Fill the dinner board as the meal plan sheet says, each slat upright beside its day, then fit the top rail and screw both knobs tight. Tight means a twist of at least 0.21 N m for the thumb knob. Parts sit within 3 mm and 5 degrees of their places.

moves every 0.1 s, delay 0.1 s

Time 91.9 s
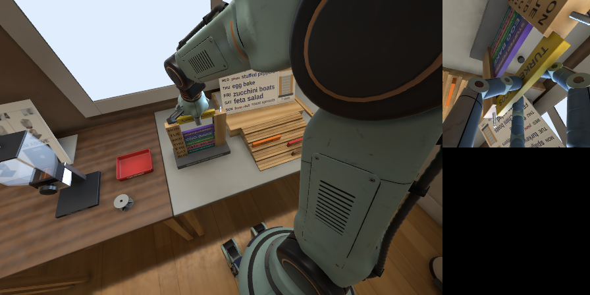C555 R478612360495595531466469589034t500500640i529522647m469521647e529511282

R500500501
hold
R500502501
R500509501
R499518501
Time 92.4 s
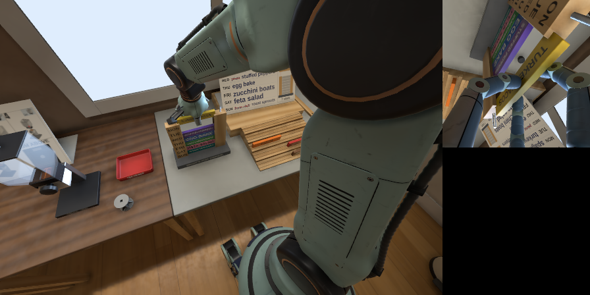C555 R478613361495595531466469589033t500500640i529521647m469521647e529511283

R499523501
R500524500
R500520501
R500514501
R500507500t500510494
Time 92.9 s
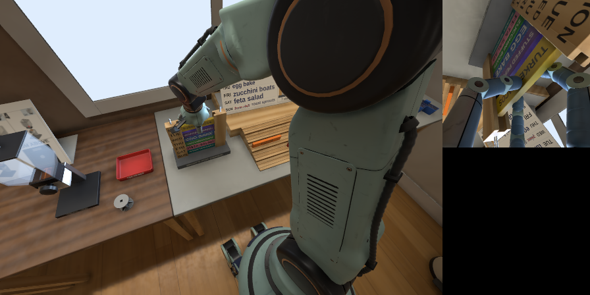C555 R478624360495595531466469589033t500500640i529521647m469521647e526513287

Rt500509494
Ri497490498m504490498
hold
Rt500490506i506503500m494503500
Rt500487506i508504500m492504500
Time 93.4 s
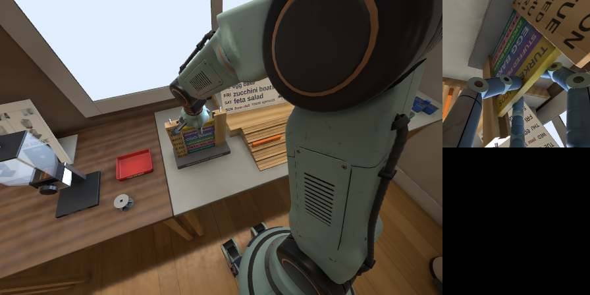C555 R478624360495595531466469589035t500498641i530522647m469522646e526513287

Rt500487506i508504500m492504500
Rt500489503m494503500
Rt500495501i501499500m499499500
Rt500499500i500497500m501497500
Rt500503500
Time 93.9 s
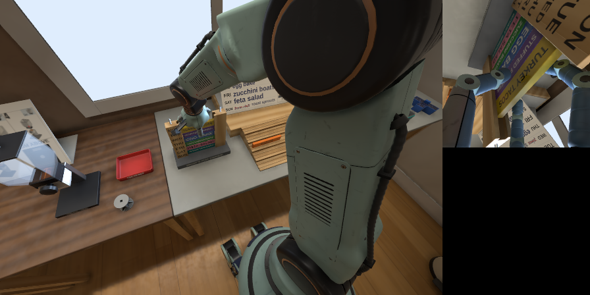C555 R478625360495595531466469589054t500484647i537523647m462524646e526513287

Rm501498500
Rt500502500
hold
hold
R501488500497500501500
R502478497494500503500
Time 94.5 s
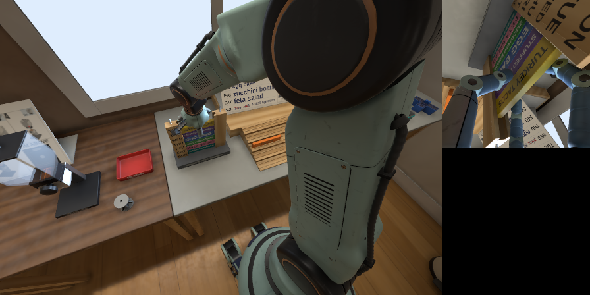C555 R478623360494595529466470589052t500486647i537522647m462523647e526513287

R508478480495500503500i500499499m501499500
R517485465497500502500
R531496469
R543506483
R550513499
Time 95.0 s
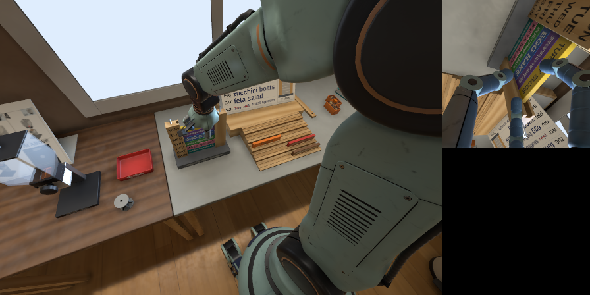C555 R493618348490596525467473591051t500486647i537521646m463522647e537507275

R552516508
R553516511500500499500
R553516510
R553516510
R553517511501500499500
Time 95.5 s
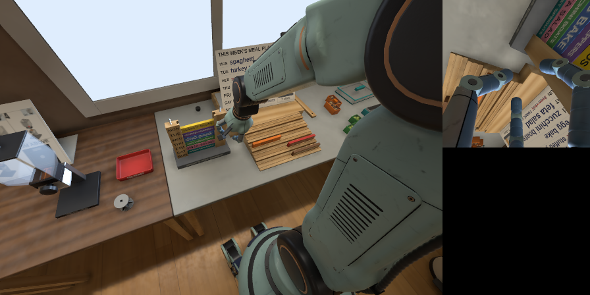C555 R519626353490596524467474591051t500486647i537521646m463522647e540507276

R552516511
R554517511
R554517511
R554517511
R553516510
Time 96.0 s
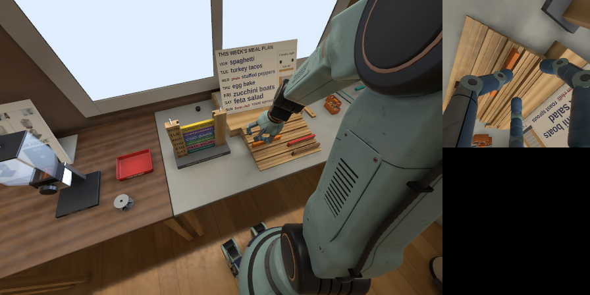C555 R550636359490596525467473590051t500486647i537522646m463522647e544510286

R553516510501500499500
R553517511
R553517511
R553517510
R553517510
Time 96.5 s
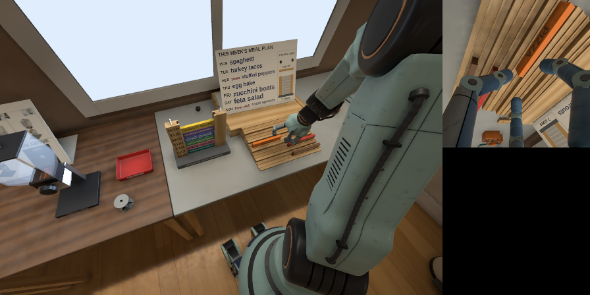C555 R575644364490596526467472590051t500486647i537522646m463522647e556516299

R551516510
R547514509
R536511507
R524508505
R512504502501501499500
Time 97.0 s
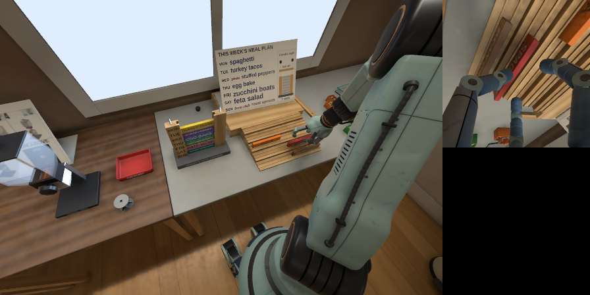C555 R597650369490596526467472590051t500486647i537522646m463522647e569524308

hold
hold
R499500501500500500500
hold
R500501501
